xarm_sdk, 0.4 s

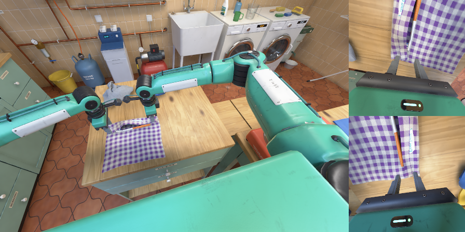R 573 -28 883, 7 0 -100, 100 0 7, 36. L 566 185 882, 7 0 -100, -100 0 -7, 42. Base. Camera 129 -20 1430, 60 -17 -78, -28 -96 0
right.set_servo_cartesian([572.6, -27.9, 882.6, 176.0, -0.1, 90.1])
right.set_gripper_position(280)
left.set_servo_cartesian([566.0, 184.6, 882.5, -176.0, -0.2, -90.1])
left.set_gripper_position(325)
base.move(0.0, 0.0, 0.0)

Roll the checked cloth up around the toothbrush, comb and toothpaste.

right.set_servo_cartesian([576.9, -34.7, 861.0, 180.1, 0.1, 90.0])
left.set_servo_cartesian([568.9, 189.5, 861.5, -179.8, -0.2, -90.1])
base.move(0.2, -0.1, 0.0)
